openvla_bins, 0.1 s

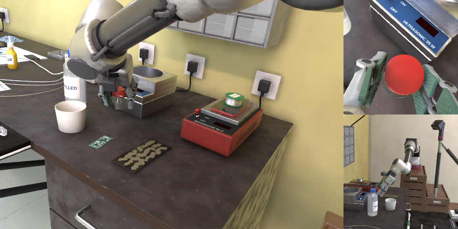R -138 -48 728, -4 48 87, 99 14 -2, 50. Camera 355, 11 -91 -41

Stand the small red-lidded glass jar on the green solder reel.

130 124 127 128 128 128 82
